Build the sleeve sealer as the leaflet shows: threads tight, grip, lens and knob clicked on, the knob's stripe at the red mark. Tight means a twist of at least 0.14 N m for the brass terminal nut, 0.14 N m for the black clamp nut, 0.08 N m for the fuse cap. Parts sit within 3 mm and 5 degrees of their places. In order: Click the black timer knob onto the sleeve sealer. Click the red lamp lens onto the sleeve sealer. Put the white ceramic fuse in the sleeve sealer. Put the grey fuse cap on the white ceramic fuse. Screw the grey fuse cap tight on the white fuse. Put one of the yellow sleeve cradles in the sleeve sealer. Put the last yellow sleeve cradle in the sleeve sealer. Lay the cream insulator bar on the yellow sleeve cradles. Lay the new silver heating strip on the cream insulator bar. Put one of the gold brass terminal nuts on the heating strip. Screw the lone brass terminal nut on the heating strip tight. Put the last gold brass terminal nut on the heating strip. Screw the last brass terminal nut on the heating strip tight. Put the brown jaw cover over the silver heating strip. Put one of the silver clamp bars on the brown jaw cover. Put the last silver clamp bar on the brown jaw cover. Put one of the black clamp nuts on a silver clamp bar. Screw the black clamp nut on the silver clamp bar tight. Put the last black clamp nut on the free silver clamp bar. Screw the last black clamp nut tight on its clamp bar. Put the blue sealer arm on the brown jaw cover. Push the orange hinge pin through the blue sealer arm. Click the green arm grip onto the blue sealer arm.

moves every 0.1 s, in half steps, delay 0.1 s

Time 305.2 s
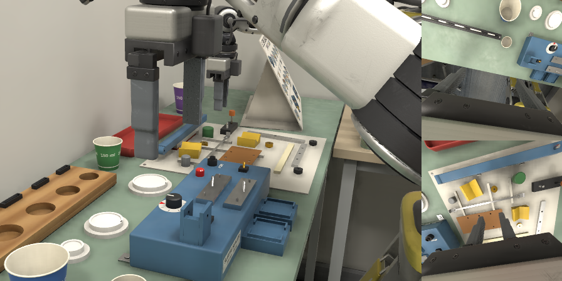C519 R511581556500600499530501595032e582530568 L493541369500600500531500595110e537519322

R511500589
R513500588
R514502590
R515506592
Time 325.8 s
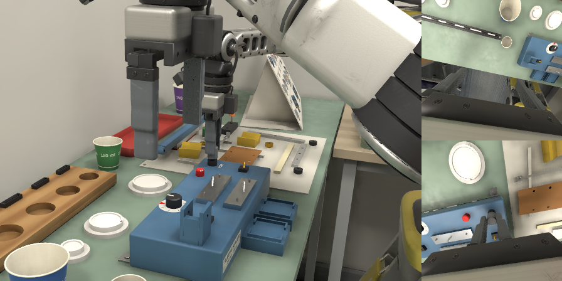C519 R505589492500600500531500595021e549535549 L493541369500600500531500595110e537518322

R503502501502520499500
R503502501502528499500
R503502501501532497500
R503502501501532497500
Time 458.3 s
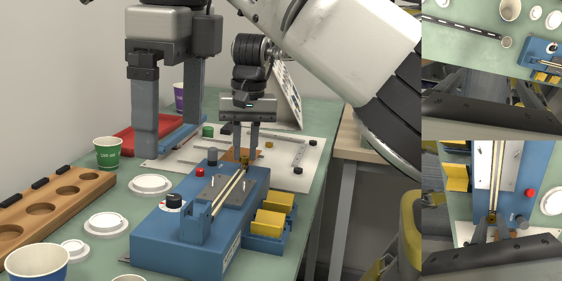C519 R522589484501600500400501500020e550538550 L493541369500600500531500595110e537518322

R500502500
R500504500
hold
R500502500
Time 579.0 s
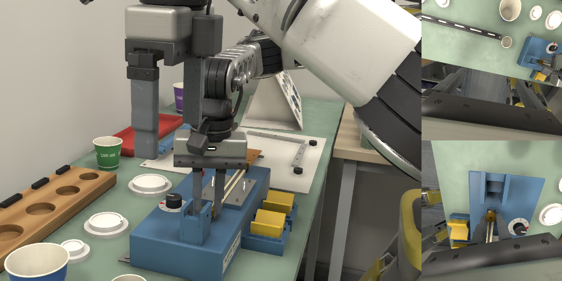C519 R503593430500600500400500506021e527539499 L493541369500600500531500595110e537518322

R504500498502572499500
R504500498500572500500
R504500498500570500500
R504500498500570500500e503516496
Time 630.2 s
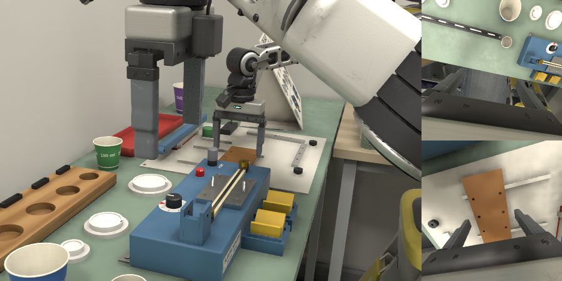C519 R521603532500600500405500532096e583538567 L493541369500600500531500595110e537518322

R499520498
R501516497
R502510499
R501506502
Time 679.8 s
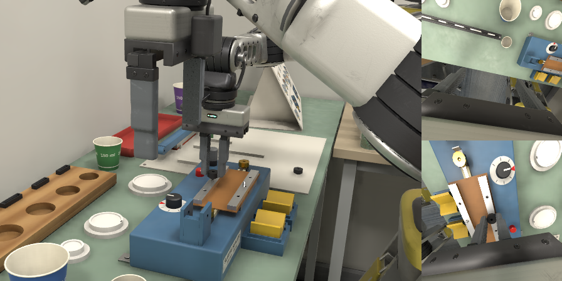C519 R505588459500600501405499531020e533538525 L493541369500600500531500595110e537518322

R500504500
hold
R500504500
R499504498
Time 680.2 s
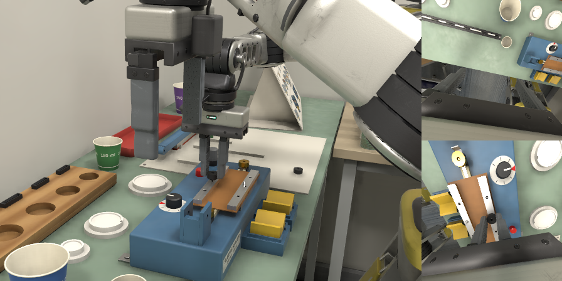C519 R505589459500600500405500531020e533538525 L493541369500600500531500595110e537518322

R500506500
hold
R500506500
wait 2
R500506500502500499500
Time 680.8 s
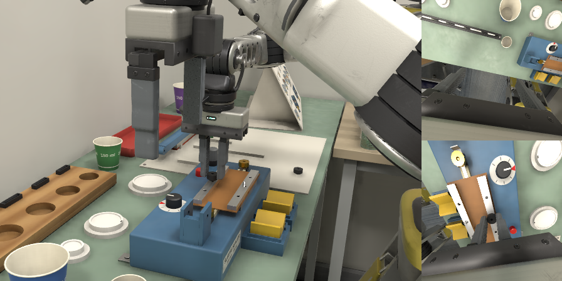C519 R505589459500600500405500531020e533538525 L493541369500600500531500595110e537518322

R500504500
hold
R500500500
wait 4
R500500500500528500500
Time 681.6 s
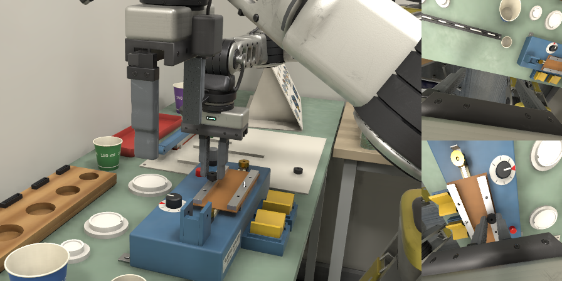C519 R505589459500600501405500531020e533538525 L493541369500600500531500595110e537518322

R500500500497558499500
R500500500497570499500
R500500500500572500500
R500500500500572500500
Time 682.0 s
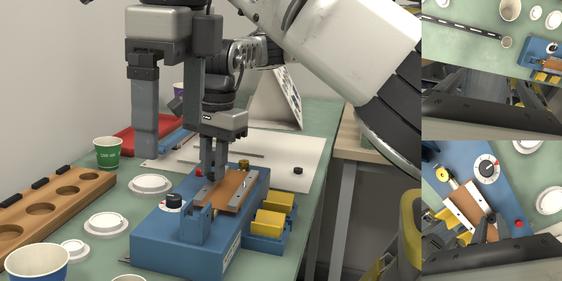C519 R505589459500600500424500565020e533539525 L493541369500600500531500595110e537518322

R500500500500570500500
R500500500500570500500
R500500500500572500500
R500500500500572500500
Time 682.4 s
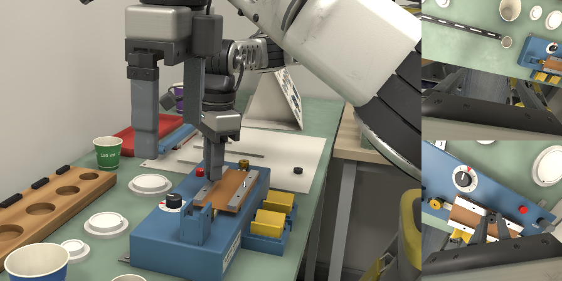C519 R505589459500600500467500594020e533541525 L493541369500600500531500595110e537518322

R500500500500570500500
R500500500500570500500
R500500500500572500500
R500500500500572500500
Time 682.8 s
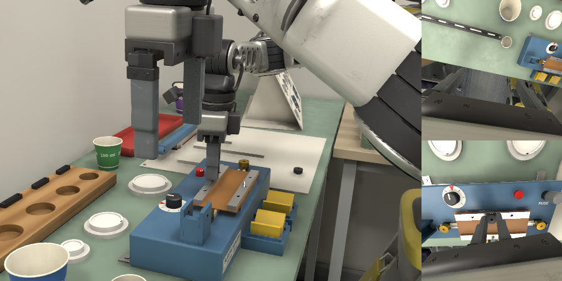C519 R505589459500600500525500597020e534543524 L493541369500600500531500595110e537518322

R500500500500570500500
R500500500500570500500e501502502
R500500500500570500500e499492503
R500500500500572500500e499494503
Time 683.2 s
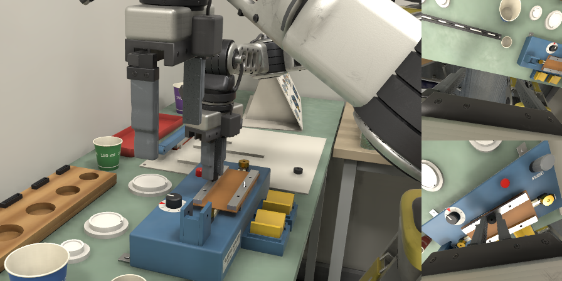C519 R505589459500600500565500576020e534544524 L493541369500600500531500595110e537518322

R501502502500572500500
R501502502500570500500
R501500502500566500500
R500500500500542500500
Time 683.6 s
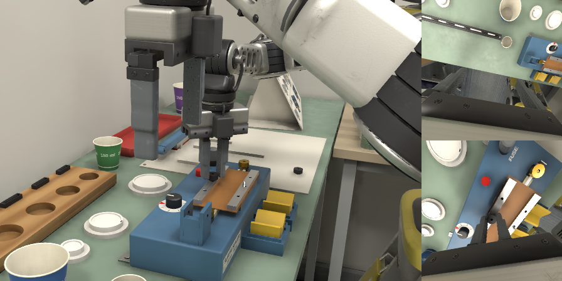C519 R505589459500600500594500534020e534545524 L493541369500600500531500595110e537518322

R500500500500516500500
hold
hold
R501500502500500500514
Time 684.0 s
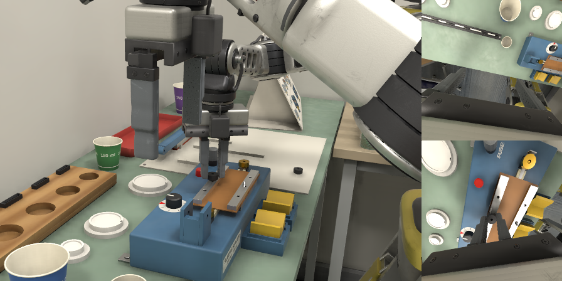C519 R505589459500600500598500521020e534545524 L493541369500600500531500595110e537518322

R501500502500500500509
hold
hold
R499502498500492500500
R499502498500458500505
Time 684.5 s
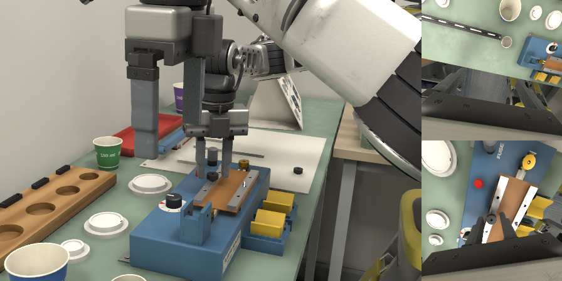C519 R505589459500600500598500521034e534545524 L493541369500600500531500595110e537518322

R500502500500422500500
R500500500500402500500
R498500501501398502500
R500500500498398501500
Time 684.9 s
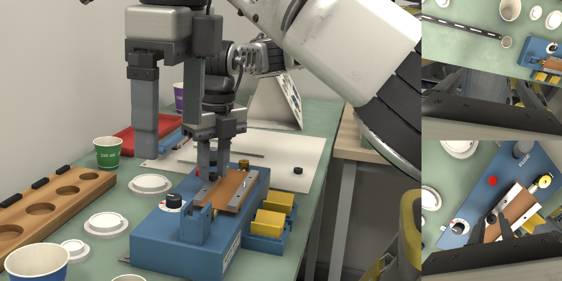C519 R505589459500600500571500571029e533543525 L493541369500600500531500595110e537518322

R500500500500398500500
R500500500500398500500
R499500498500398500500
R500500500500400500500
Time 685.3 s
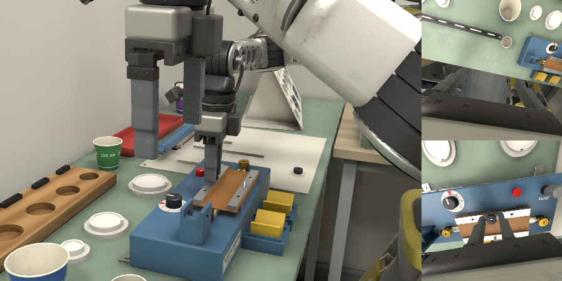C519 R505590459500600500513500599029e533540525 L493541369500600500531500595110e537518322

R500500500500400500500
R499500498500398500500
R497500499500398500500
R500500500500398500500
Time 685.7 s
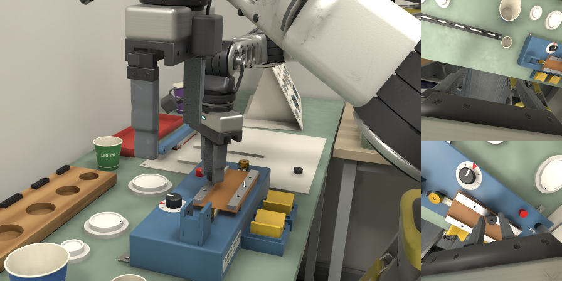C519 R505590459500600500442500582029e533538525 L493541369500600500531500595110e537518322

R500500500500398500500
R500500500500398500500
R500498500500398500500
R500498500500398500500
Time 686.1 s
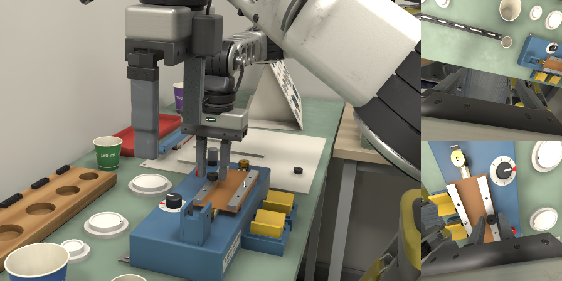C519 R505590459500600500402500521029e532536525 L493541369500600500531500595110e537518322

R500500500499398498500
R502502499499398498500
R500500500500398500500
R501500502500398500500
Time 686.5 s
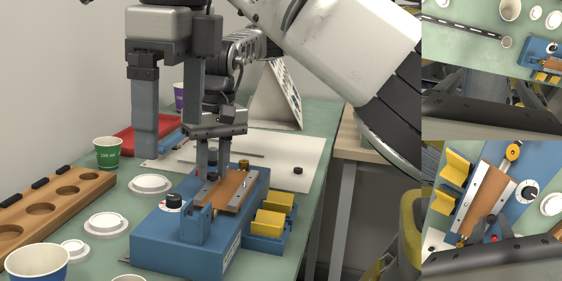C519 R505590459500600500414500448029e532534525 L493541369500600500531500595110e537518322

R501500502500400500500
R500500500500400500500
R502498499500398500500
R502500499500398500500
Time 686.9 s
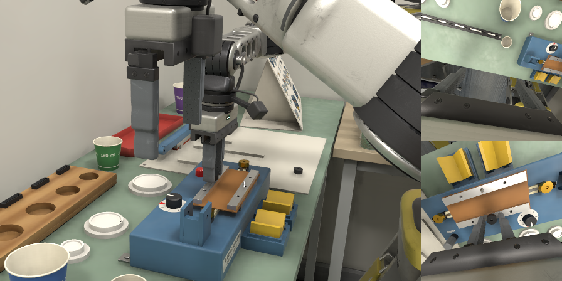C519 R505590459500600500481500402029e532532526 L493541369500600500531500595110e537518322

R500500500500398500500
R498500501500398500500
R500500500500404500500
R500500500500440500500
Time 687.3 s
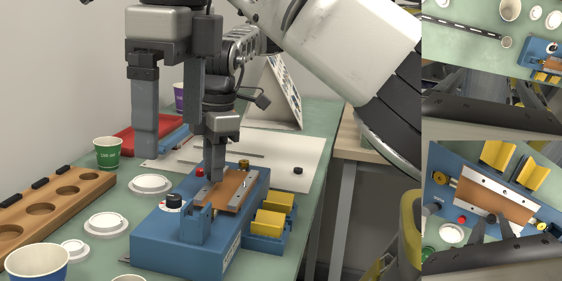C519 R505589459500600500545500411029e532531526 L493541369500600500531500595110e537518322

R500500500500478500500
hold
hold
R500500500500500500489
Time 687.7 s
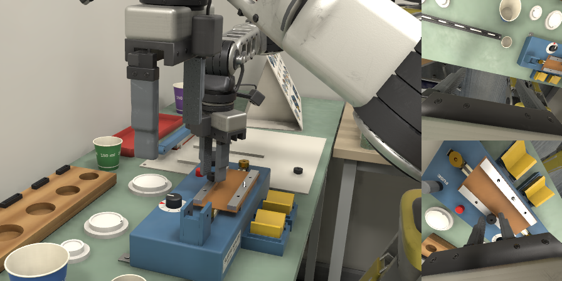C519 R505589459500600500567500426029e532531526 L493541369500600500531500595110e537518322

hold
hold
hold
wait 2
R502500499500508500500
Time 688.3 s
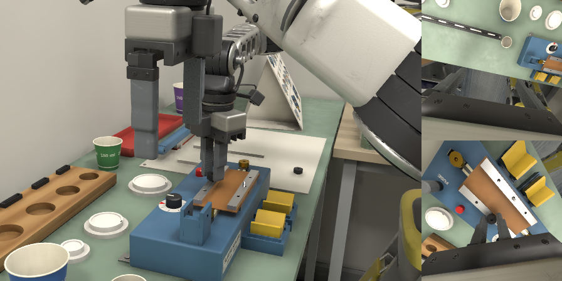C519 R505589459500600500567500426021e532531526 L493541369500600500531500595110e537518322

R500500500500546500500
R500500500500584500500
R500500500500606500500
R500500500500610500500
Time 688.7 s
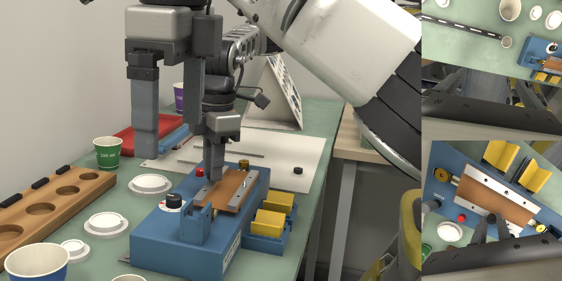C519 R505589459500600500532500405021e532531526 L493541369500600500531500595110e537518322

R500500500500610500500
R500500500500610500500
R500500500500610500500
R499500498500610500500
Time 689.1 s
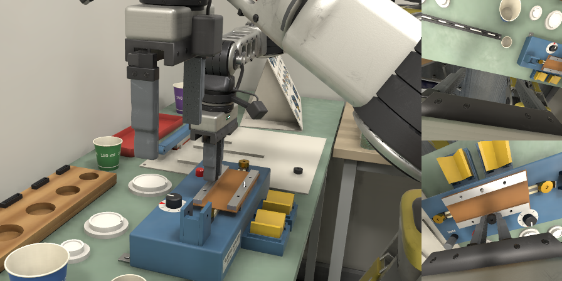C519 R505590459500600500445500417021e532533526 L493541369500600500531500595110e537518322

R499500498500610500500
R499500498500610500500
R499500498500610500500
R500500500500610500500
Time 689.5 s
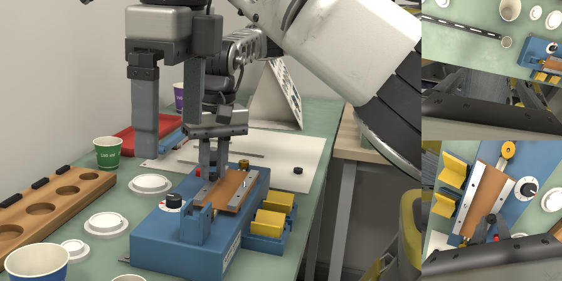C519 R505590459500600500402500482021e532534526 L493541369500600500531500595110e537518322

R500500500500610500500
R500502500500610500500
R500502500500610500500
R500500500500610500500e502518499
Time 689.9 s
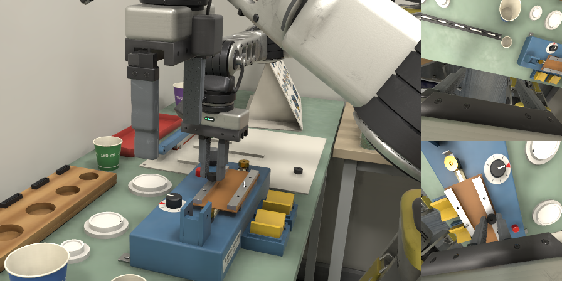C519 R505590459500600500414500550021e533536526 L493541369500600500531500595110e537518322

R500502500500610500500
R500502500500610500500
R500502500500608500500
R500502500500608500500
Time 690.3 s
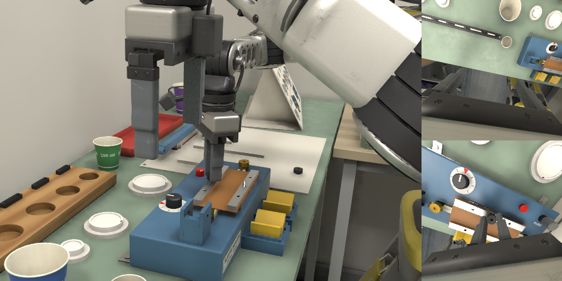C519 R505590459500600500476500597021e533539525 L493541369500600500531500595110e537518322

R500502500500610500500
R500502500500610500500
R500502500500610500500
R500500500500610500500
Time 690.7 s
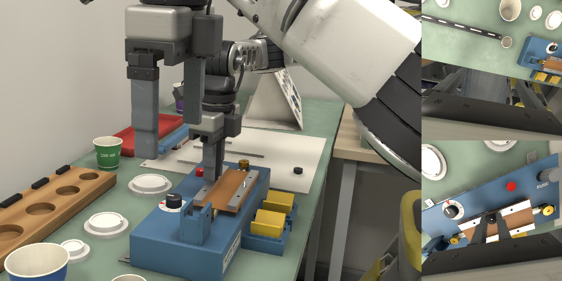C519 R505590459500600500553500585021e533542525 L493541369500600500531500595110e537518322

R500502500500610500500
R500502500500602500500
R500502500500566500500
hold
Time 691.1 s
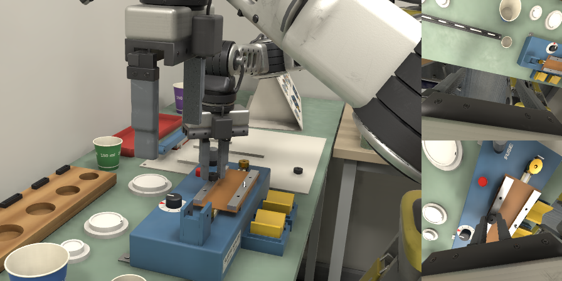C519 R505590459500600500597500526021e534544525 L493541369500600500531500595110e537518322

hold
hold
R500502500499500498508
hold
hold
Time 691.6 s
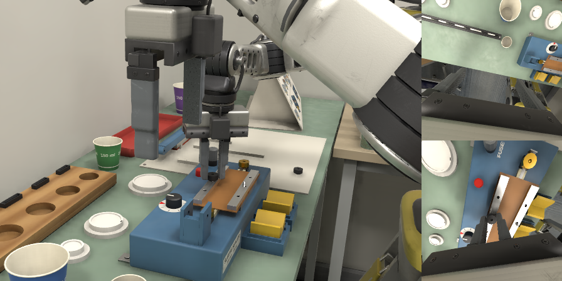C519 R505590459500600500598500521021e534545524 L493541369500600500531500595110e537518322

hold
hold
hold
R500498500501476502500
R500498500501438502500
